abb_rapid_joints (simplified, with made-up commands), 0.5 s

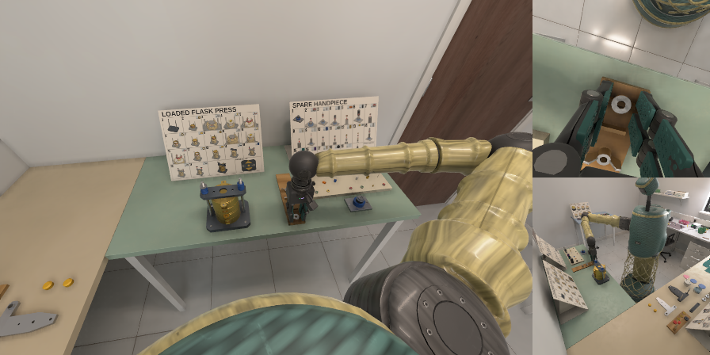R joints 103 88 62 139 79 80 -103, 444 -394 819, -1 0 -100, 43 90 -1, 32. Torso joints 597. Base. Head -33 44. Camera 119 -46 1450, 60 -40 -70, -55 -83 0
MoveAbsJ [103.5,87.8,62.0,138.7,79.4,80.5,-103.1], v10, fine, tool0;
g_MoveTo 31.9;
Set_torso [597.4];
Set_base [0.0,0.0,0.0];
Set_head [-33.5,44.0];

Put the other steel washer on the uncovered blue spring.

MoveAbsJ [103.2,87.6,61.6,138.6,78.9,79.9,-102.9], v10, fine, tool0;
g_MoveTo 0.0;
Set_head [-33.3,44.0];
